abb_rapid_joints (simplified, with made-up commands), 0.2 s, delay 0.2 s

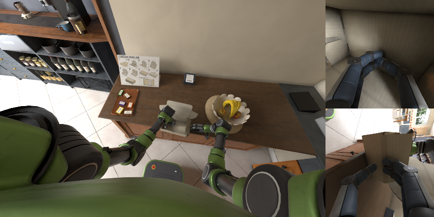R joints 18 2 81 24 -89 -105, 462 -172 63, 7 90 -43, 4 43 90, 12, tips 0 -15 145, 12 14 147, -12 14 147. L joints -25 9 76 -13 -85 -65, 495 -6 17, 7 -48 -88, 6 88 -47, 0, tips 0 -3 139, 12 -2 144, -12 0 144. Torso joints 764. Base. Camera 98 11 925, 50 9 -86, 18 -98 0
T_ROB_R: MoveAbsJ [18.1,2.2,80.7,23.5,-89.1,-105.3], v10, fine, tool0;
T_ROB_R: g_MoveTo 11.8;
T_ROB_R: Set_thumb [0.0,-15.0,145.4];
T_ROB_R: Set_index [11.5,14.1,146.7];
T_ROB_R: Set_middle [-11.5,13.8,146.8];
T_ROB_L: MoveAbsJ [-24.8,9.0,76.2,-12.7,-85.2,-64.8], v10, fine, tool0;
T_ROB_L: g_MoveTo 0.0;
T_ROB_L: Set_thumb [0.0,-3.0,139.4];
T_ROB_L: Set_index [11.5,-2.1,144.0];
T_ROB_L: Set_middle [-11.5,0.4,144.3];
Set_torso [764.4];
Set_base [0.0,0.0,0.0];

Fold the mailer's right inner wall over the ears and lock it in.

T_ROB_R: MoveAbsJ [15.7,1.2,84.3,21.6,-89.9,-102.1], v80, fine, tool0;
T_ROB_R: g_MoveTo 29.5;
T_ROB_R: Set_thumb [0.0,-23.0,145.4];
T_ROB_R: Set_index [11.5,24.8,146.5];
T_ROB_R: Set_middle [-11.5,25.4,146.5];
T_ROB_L: MoveAbsJ [-24.9,8.9,75.6,-13.0,-84.7,-64.6], v20, fine, tool0;
T_ROB_L: Set_thumb [0.0,-19.5,127.8];
T_ROB_L: Set_index [11.5,17.7,133.0];
T_ROB_L: Set_middle [-11.5,19.2,133.1];
